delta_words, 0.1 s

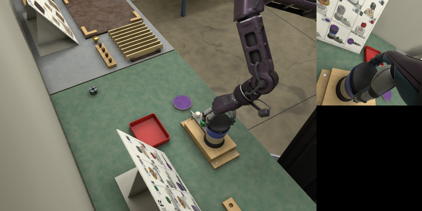R 199 714 507, 0 100 0, -100 0 -1, 70, tips 14 -1 105, 20 81 106, 5 82 105, -8 33 52, -17 33 47. Base. Camera 861, 0 78 63, 100 0 0

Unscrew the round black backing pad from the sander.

R left 1 away 2 ccw 30 close 15t499518501i500492501m500492500r500500499l500500498 B500500500
